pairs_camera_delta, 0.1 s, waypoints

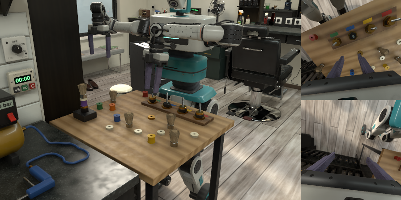R -296 -272 1653, 0 93 37, 80 23 -56, 128. L 5 -53 1274, -12 95 30, 59 31 -75, 56. Base. Camera 542, 0 -93 -37

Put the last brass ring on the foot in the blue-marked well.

R: position x=+0 y=+0 z=+0 | L: position x=-1 y=+15 z=-39 rotation rx=+2.5 ry=-2.2 rz=-5.2 | base forward=-1 left=+0 turn_left=+0.0
